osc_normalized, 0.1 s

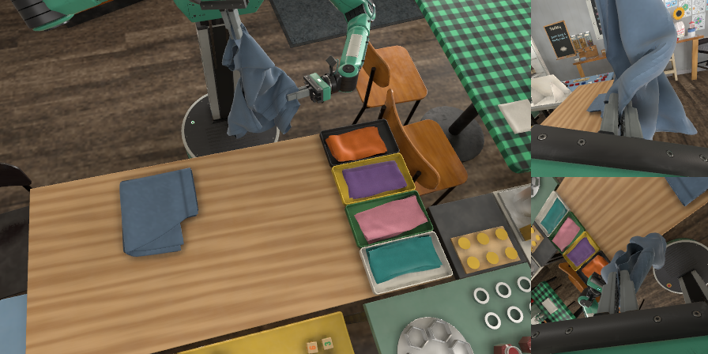R 466 -26 637, 27 18 -95, -48 -82 -29, 4. L 459 143 326, 10 -99 -2, -91 -9 -39, 5. Base. Camera 1132 -151 1293, -39 13 -91, 26 97 3

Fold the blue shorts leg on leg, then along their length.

[0.006, -0.062, -0.033, 0.047, 0.023, -0.054, 0.97, 0.007, 0.004, 0.079, 0.029, -0.099, -0.004, 1.00, 0.000, 0.000, 0.000]
